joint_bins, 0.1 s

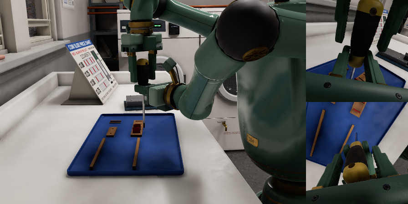R joints 124 30 -99 105 -102 106 105, 456 -100 202, -1 1 -100, -91 -42 0, 54. L joints 112 20 -129 121 -33 -57 -25, 457 -98 170, 42 -91 0, -91 -42 0, 26. Torso joints 270. Base. Camera 646 770 355, -23 -94 -25, -97 25 -2

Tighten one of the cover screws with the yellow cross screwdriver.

128 128 128 128 128 128 128 126 128 128 128 128 128 128 128 3 128 128 128 128
